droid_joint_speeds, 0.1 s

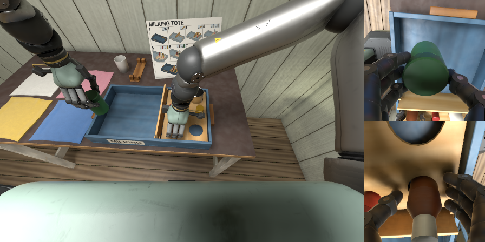R joints 114 13 -113 120 -54 9 20, 396 32 882, 1 17 -99, -100 5 0, 62, tips 0 -41 144, 23 35 147, 0 39 146, -23 37 146. L joints 146 55 -133 120 -81 28 -38, 441 330 1012, 0 0 -100, 100 -6 0, 53, tips 0 37 144, 23 -27 147, 0 -33 146, -23 -22 146. Torso joints 656. Base. Head 0 58. Camera 123 2 1367, 53 0 -85, 0 -100 0

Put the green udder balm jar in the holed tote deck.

[0.00, 0.00, 0.00, 0.00, 0.00, 0.00, 0.00, 0.54, 0.000, 0.000, 0.000, 0.000, 0.000, 0.000, 0.000, 0.000, 0.000, 0.000, 0.000, 0.000, 0.00, 0.00, 0.00, 0.00, 0.00, 0.00, 0.00, 0.70, 0.000, 0.000, 0.000, 0.000, 0.000, 0.000, 0.000, 0.000, 0.000, 0.000, 0.000, 0.000, 0.000, 0.000, 0.000, 0.00, 0.00, 0.00]
